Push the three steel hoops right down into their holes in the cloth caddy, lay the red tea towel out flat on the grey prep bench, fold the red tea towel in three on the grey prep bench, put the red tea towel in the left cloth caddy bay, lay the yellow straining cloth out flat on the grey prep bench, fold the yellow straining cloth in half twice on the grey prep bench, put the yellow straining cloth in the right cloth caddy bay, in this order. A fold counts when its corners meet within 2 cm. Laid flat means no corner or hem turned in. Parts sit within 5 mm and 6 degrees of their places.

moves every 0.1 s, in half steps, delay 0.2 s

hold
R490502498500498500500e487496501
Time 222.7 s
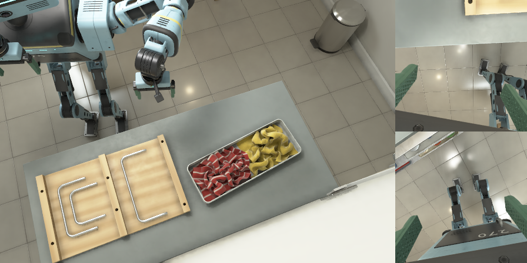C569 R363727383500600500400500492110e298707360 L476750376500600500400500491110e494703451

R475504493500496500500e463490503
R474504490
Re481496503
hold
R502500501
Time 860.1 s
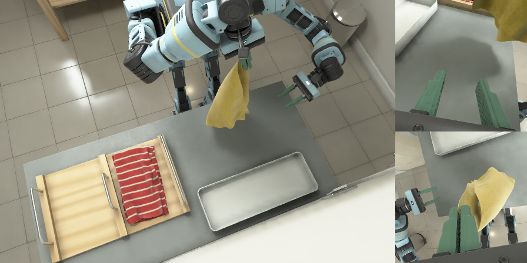C569 R546684367533593485410526465002e474687371 L600770383424547456453506588041e651775477

hold
hold
hold
hold
hold
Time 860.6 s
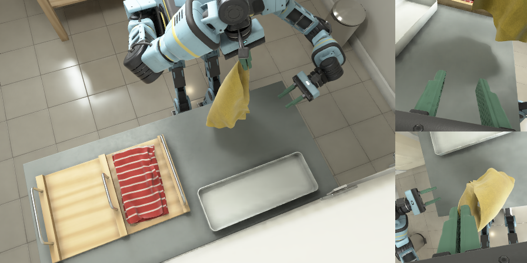C569 R546684367533593485410526465002e474687371 L600770383424547456453506588041e651775477

hold
hold
hold
hold
hold
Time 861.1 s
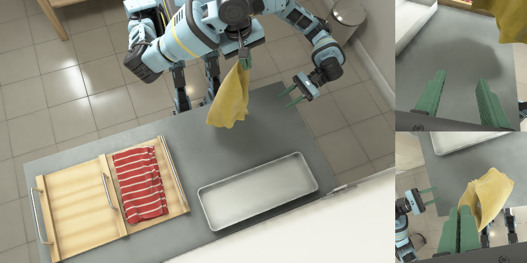C569 R546684367533593485410526465002e474687371 L600770383424547456453506588041e651775477

hold
hold
hold
hold
hold
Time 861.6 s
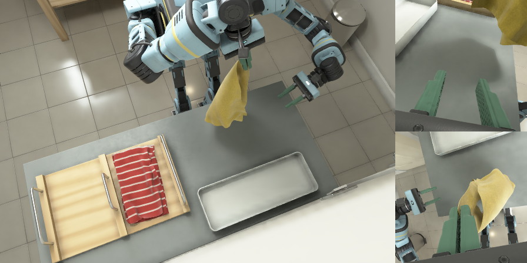C569 R546684367533593485410526465002e474687371 L600770383424547456453506588041e651775477

hold
hold
hold
hold
hold
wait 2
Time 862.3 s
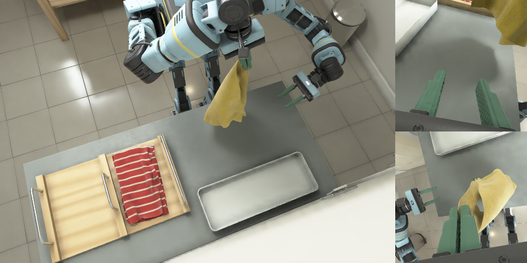C569 R546684367533593485410526465002e474687371 L600770383424547456453506588041e651775477

hold
hold
hold
hold
hold
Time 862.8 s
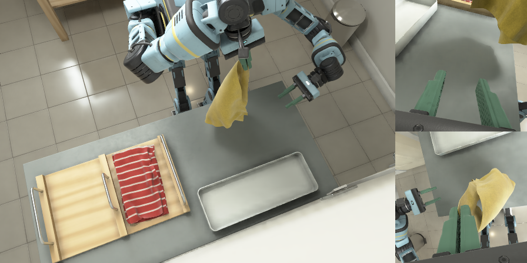C569 R546684367533593485410526465002e474687371 L600770383424547456453506588041e651775477

hold
hold
hold
hold
hold
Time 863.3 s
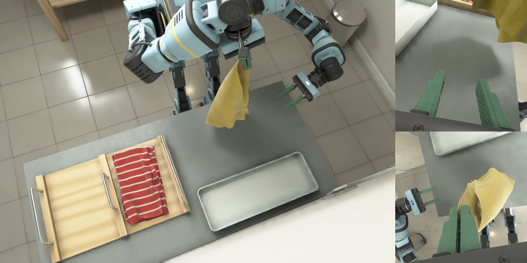C569 R546684367533593485410526465002e474687371 L600770383424547456453506588041e651775477

hold
L496502477502502494503
L491504451504502489496
L486506437508502484500
L486508430511502478494
L489506423512502475504
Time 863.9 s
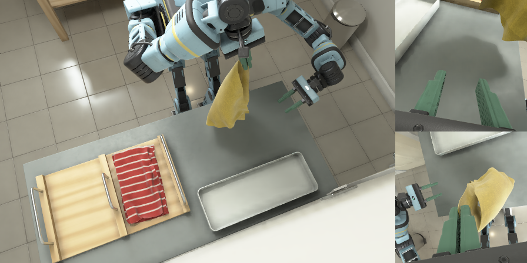C569 R547684367533593485410526465002e474687371 L598770376426552458454507589041e650775470

L491506417512502475504
L491506417512502475500
L492506420512502475506
L487510422510502474500
L482516424510502474500
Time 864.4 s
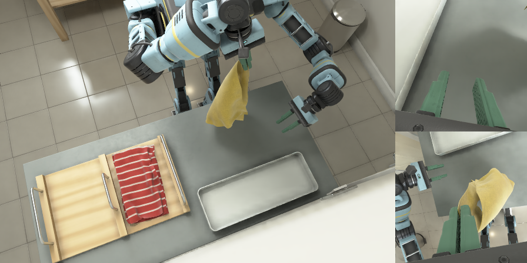C569 R546684367533593485410526465002e474687371 L596772356437570466458506591033e643767444

L476524429513502477500
L470530433513502477500
L466538438513504477500
L467542442513502477500
L468544451512502481500
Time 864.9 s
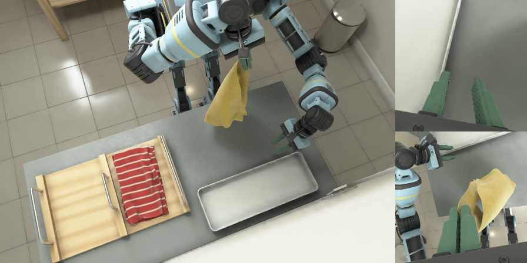C569 R547684367533593485410526465002e474687371 L589778335456587478462504593030e628755421

L469546458510502485500
R500500500 L475546471506500490500
L481544482
L489542489
L493538495
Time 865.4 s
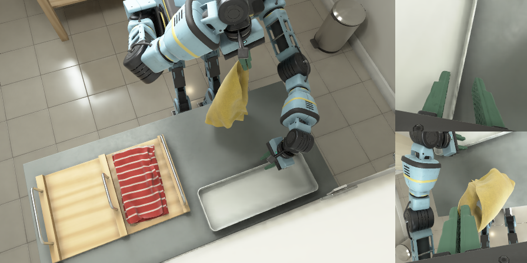C569 R546684367533593485410526465002e474687371 L582789324468594488465500593030e606746407

L494532498
L496526499
L498514499
L498504499
L498500499
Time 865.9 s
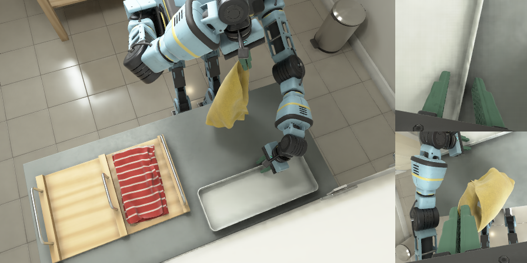C569 R546684367533593485410526465002e474687371 L580798323468594487464500593030e602749407

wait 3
L500500500500500500494
hold
hold
L500500500500500500494
hold
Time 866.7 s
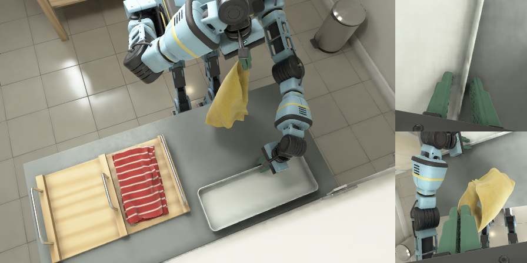C569 R546684367533593485410526465002e474687371 L580799322468594487464500593024e601749407

L500500500500500500494
hold
hold
L500500500500500500496
hold
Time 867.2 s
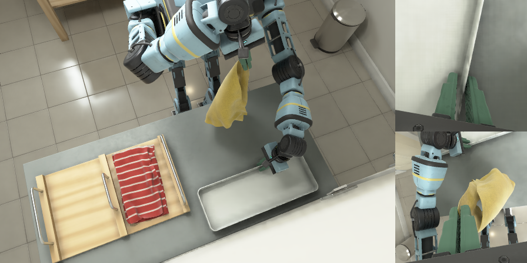C569 R546684367533593485410526465002e474687371 L580799322468594487464500593012e601749407

L500500500500500500497
hold
hold
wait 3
L500500506500498500500
L498498521500494500500
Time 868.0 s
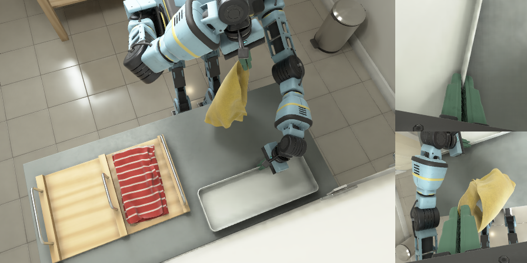C569 R546684367533593485410526465002e474687371 L580799322468594488464500593003e601749406

L500498534500488500500
L499500542499482502500e568540539
L498500549499478502500
L497498552500478500500
L497498552500478500500
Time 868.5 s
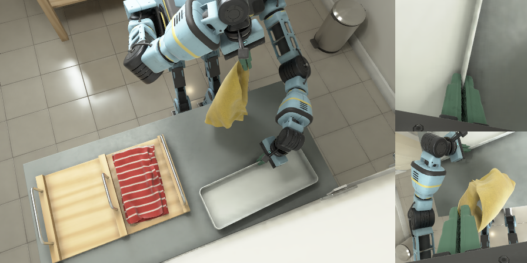C569 R546684367533593485410526465002e474687371 L579799329470594484456500590003e612756412

L497500552500478500500
L500500549499478502500
L502500544499476502500
L505500538500474500500
L506500534500474500500
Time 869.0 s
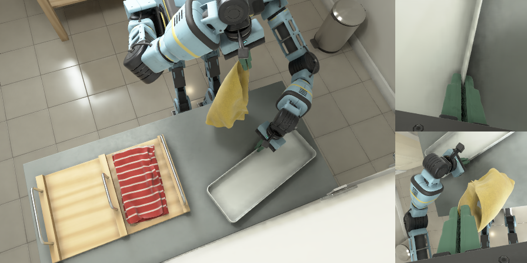C569 R546684367533593485410526465002e474687371 L579799343473594478437500578003e625765423

L507500533500474500500
L507500531500474500500
L508500529500476500500
L508500529500476500500
L509500531500474500500
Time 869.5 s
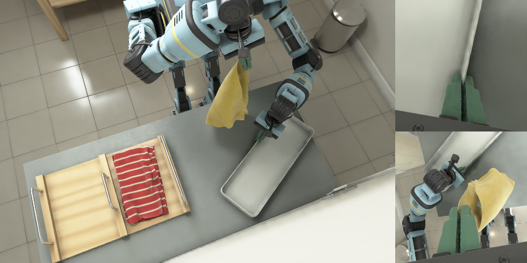C569 R546684367533593485410526465002e474687371 L580799352479594472421500561003e631769431

L509500533500474500500
L510500530500474500500
L510502525500474500500
L512502520500474500500
L515502512500474500500
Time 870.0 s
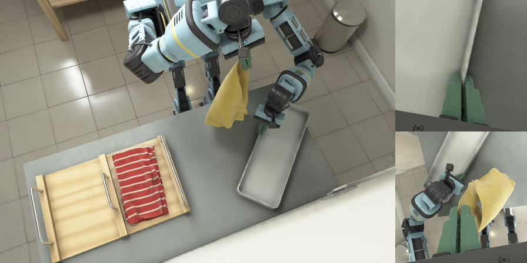C569 R546684367533593485410526465002e474687371 L583799361487594468407500538003e635772437

L518502505500474500500
L519502501500474500500
L522502500500474500500
L522502498500472500500e502496501
L520502497502472501500
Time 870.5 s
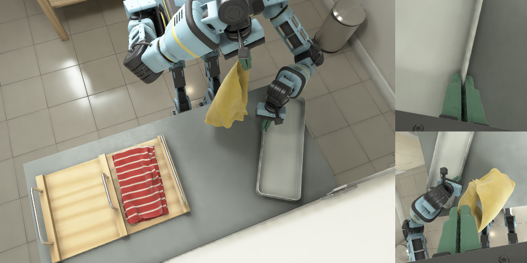C569 R546684367533593485410526465002e474687371 L587799364495594465401500514003e636774439

L523502496502472501500
L523502496500472500500
L520502497500472500500
L520504497500472500500
L520504497500472500500
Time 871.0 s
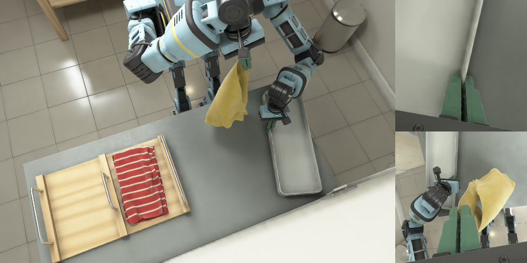C569 R546684367533593485410526465002e474687371 L593799363504594465401500489003e636774439

L520504497500476500500
L516504498500482500500
L511502500500486500500
L504502500
hold
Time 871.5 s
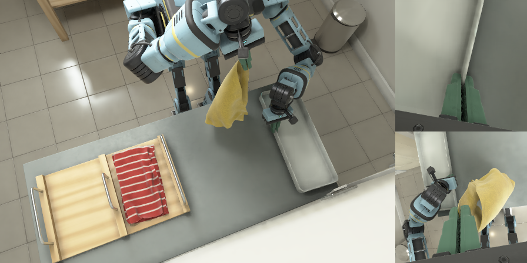C569 R546684367533593485410526465002e474687371 L598799363511594467405499467003e635774439

hold
hold
hold
R500500500496494500500 L501502498500500500523
R498498499494490500500e490494503
R497496497492486499500e483488506
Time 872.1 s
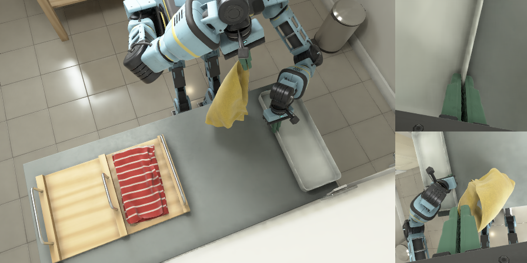C569 R546684367533593485410526465002e474687371 L599799363512594467406500465003e635774439

R497494497489482500500e479484509 L498496499
R499494497489478502500e479482509 L500478500
R499496497489478502500e479482509 L502460501
R500496496489478500500e477486508 L502452501499504502500e514466491
R500498494489480500500 L497454503497510503500e525460497
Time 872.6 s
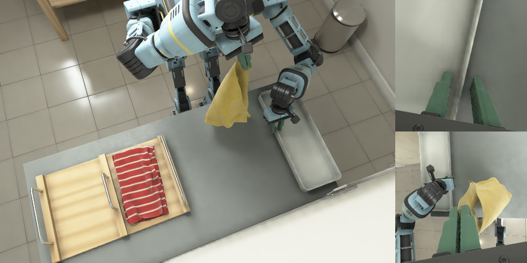C569 R546683367535592482417521448002e470684373 L599796363512594467407499464026e635774439

R501494496487480499500 L496458500491518507504
R501496496487480499500 L492470499487526510500
R499498497489478500500 L487478499487530512500
R498496495489478502500 L485480501485532511500
R498496495487480501500 L485482501485532511500
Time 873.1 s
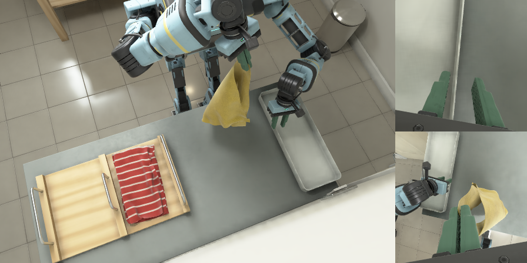C569 R546682365539590479429514431002e466682373 L598785363501591459402492480030e640767440

R499496497487480499500 L485484501485532511500
R499496497489480500500 L485484501485530511500
R500496496489478502500 L485482501485530511500
R501496496489478502500 L485482501485532511500
R501496496489480500500 L484480502484532513505
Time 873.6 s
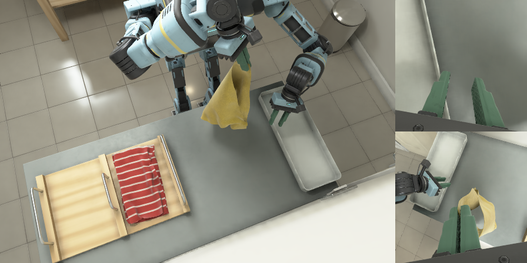C569 R546681364543587477444505417002e465684372 L593780363478584450403481511030e644769447

R499496497487480499500 L484482502486530514500
R496494499487480501500 L484482502487530512500
R496494499489480502500 L484484502485532511500
R499496497489480500500 L485484501485532511500
R499498497491482501500 L486484503485530511500
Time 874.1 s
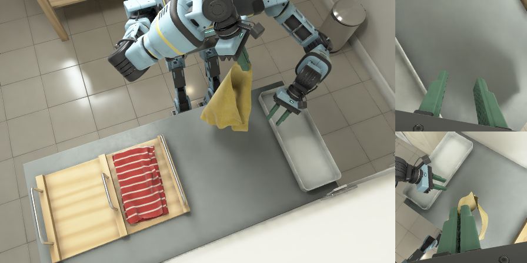C569 R545680364546585475462494408002e463685371 L589775364454573449413474542035e646770452

R498498499494488500500 L485480505485530511500
R497498501496494499500 L485480505485532511500
L483482504485532511500
L485484505487530512500
L487484506487530512504
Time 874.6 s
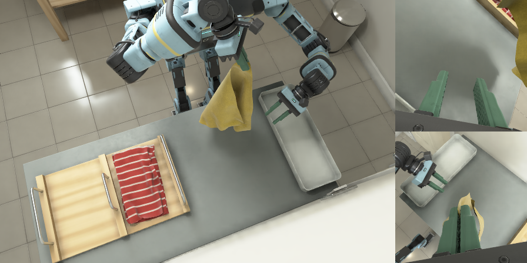C569 R545679363550583476473488405002e462686370 L585770365432560457433474570035e645773453

L486482508484532513500
L486480508485532511500
L486478508485532511500
L486480508485530511500
L486482508485530511500
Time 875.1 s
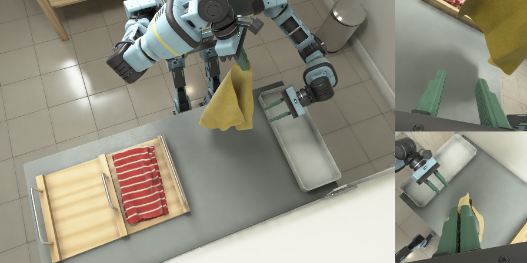C569 R545679363550583476473488405002e462686370 L581765367416546472460479589039e642775450

L487482510485532511500
L487482510485532511500e485494473
L488480508487530512500
L490482509487530512500
L490484509485530511500
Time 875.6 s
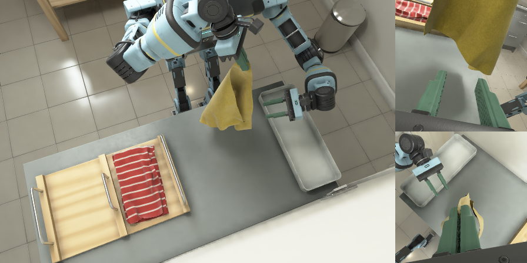C569 R545679363550583476473488405002e462686370 L578760369407535491487489598039e637776442

L492488505488524508500
L494490504492518505500
L497494503
hold
hold
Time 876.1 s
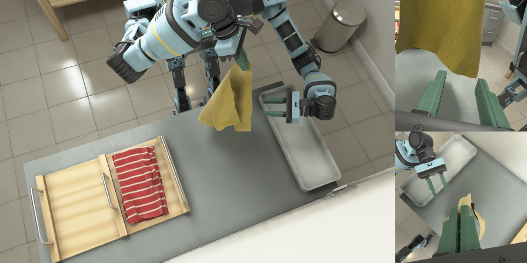C569 R545679363550583476473488405002e462686370 L576756371404526512512501599039e631774435

hold
hold
L500502500
hold
hold
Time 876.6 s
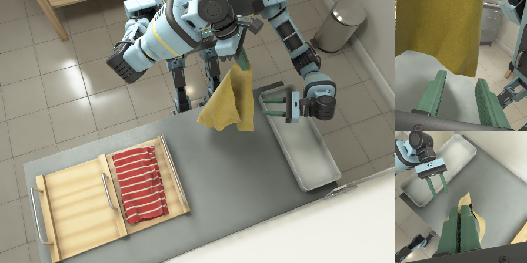C569 R545679363550583476473488405002e462686370 L576756371404526512512501599039e631774435

hold
hold
hold
hold
hold
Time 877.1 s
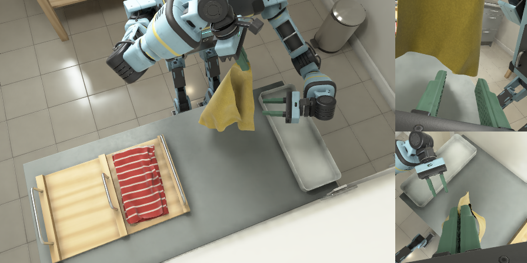C569 R545679363550583476473488405002e462686370 L576756371404526511512501599039e631774435

hold
hold
hold
hold
hold
hold
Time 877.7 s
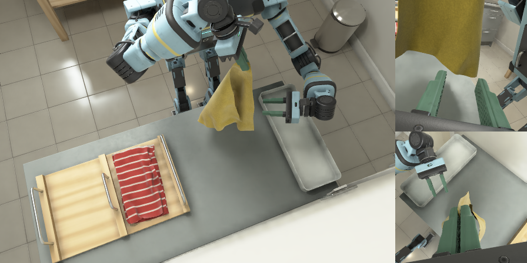C569 R545679363550583476473488405002e462686370 L576756371404526511512501599039e631774435

hold
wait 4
L499498485500498500500
L497494469500494500500
R501500498 L494492459500490500500
L496492455500488500503
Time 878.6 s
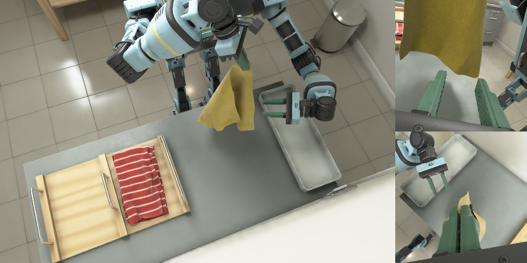C569 R545679364550583476473488405002e462686370 L576756369404526510511501599039e631774434

L498492450500486500500
L499492446500484500497
L494494448500486500500
L486496454500486500500
L476500467500490500497
